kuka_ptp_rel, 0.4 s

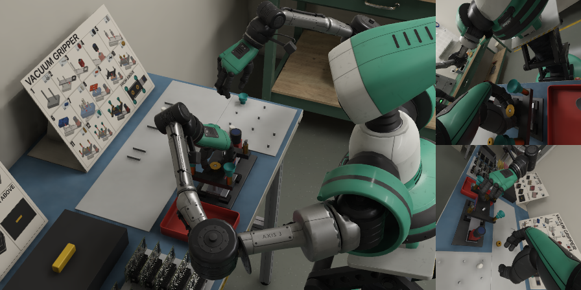R joints 86 67 -52 119 95 -76 -13, 477 -187 173, 15 -9 -99, 49 87 -1, 37, tips 15 21 124, 23 73 125, 7 73 126, -10 40 66, -21 39 59. L joints 94 39 -73 98 122 -88 -82, 439 46 109, 11 -14 -98, 75 66 -1, 22, tips 15 -29 125, 24 -66 125, 6 -66 125, -10 -40 66, -21 -39 60. Torso joints 190. Base. Camera 28 1088 1169, 27 -70 -66, -93 -37 0

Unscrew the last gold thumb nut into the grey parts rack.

R: PTP_REL {A1 0.30, A2 0.05, A3 0.21, A4 -0.01, A5 0.24, A6 -0.25, A7 0.02}
R: GRIP(36.8)
L: PTP_REL {A1 3.42, A2 11.86, A3 -3.54, A4 17.88, A5 -14.13, A6 22.20, A7 41.10}
L: GRIP(4.4)
L: SET_thumb({thumb_x 1.4, thumb_y -14.3, thumb_z -3.9})
L: SET_index({index_x -1.1, index_y 8.4, index_z -1.4})
L: SET_middle({middle_x 0.0, middle_y 7.7, middle_z -1.9})
L: SET_ring({ring_x 0.0, ring_y -0.7, ring_z -5.1})
L: SET_little({little_x 0.8, little_y 0.0, little_z -3.6})
SET_torso({t1 -1.9})
